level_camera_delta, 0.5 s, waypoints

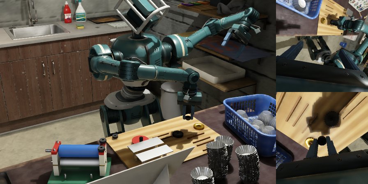R 240 761 1381, 0 100 0, -100 0 8, 26. L 478 505 1625, -51 79 -35, -72 -61 -32, 110. Base. Camera 851, 0 42 91, 100 0 0

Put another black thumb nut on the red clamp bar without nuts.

R399479439500443501474 L500500500 B500500500
